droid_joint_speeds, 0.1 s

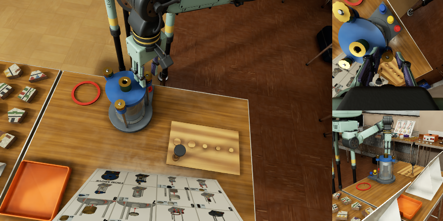R joints -83 105 62 126 61 102 -96, 548 87 988, 0 0 -100, -72 70 0, 42. Torso joints 614. Base. Camera 883 134 1457, -43 4 -90, -8 99 8

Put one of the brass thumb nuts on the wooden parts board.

[0.04, -0.09, 0.01, -0.01, 0.03, 0.03, 1.90, 0.65, 0.013, 0.000, 0.000, 0.00]
